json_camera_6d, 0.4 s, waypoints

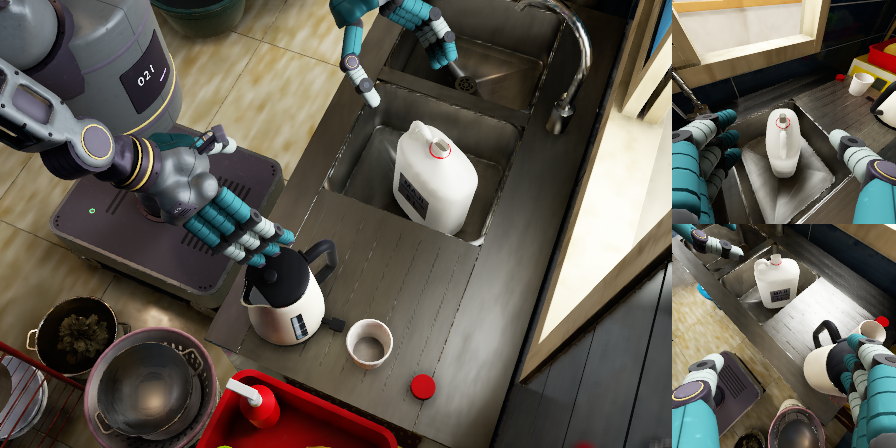R -166 -54 1174, 55 15 82, 39 82 -41, 202, tips 0 -119 232, 37 116 235, 0 116 235, -37 116 235. L 147 -314 1342, 50 85 15, -82 52 -22, 154, tips 0 93 232, 37 -90 235, 0 -90 235, -37 -90 235. Camera 2148, -3 -43 -90
{"right": {"position": [-0.166, -0.054, 1.174], "rotation": [0.737, -0.547, -0.397, 0.392, 0.824, -0.409], "gripper": 0.202, "thumb": [0.000, -0.119, 0.232], "index": [0.037, 0.116, 0.235], "middle": [0.000, 0.116, 0.235], "ring": [-0.037, 0.116, 0.235]}, "left": {"position": [0.147, -0.314, 1.342], "rotation": [0.263, 0.010, -0.965, -0.823, 0.525, -0.219], "gripper": 0.154, "thumb": [0.000, 0.093, 0.232], "index": [0.037, -0.090, 0.235], "middle": [0.000, -0.090, 0.235], "ring": [-0.037, -0.090, 0.235]}}

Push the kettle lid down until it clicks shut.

{"right": {"position": [-0.167, -0.047, 1.190], "rotation": [0.742, -0.544, -0.392, 0.387, 0.825, -0.411], "gripper": 0.202, "thumb": [0.000, -0.119, 0.232], "index": [0.037, 0.116, 0.235], "middle": [0.000, 0.116, 0.235], "ring": [-0.037, 0.116, 0.235]}, "left": {"position": [0.147, -0.315, 1.343], "rotation": [0.263, 0.010, -0.965, -0.823, 0.525, -0.219], "gripper": 0.155, "thumb": [0.000, 0.093, 0.232], "index": [0.037, -0.090, 0.235], "middle": [0.000, -0.090, 0.235], "ring": [-0.037, -0.090, 0.234]}}
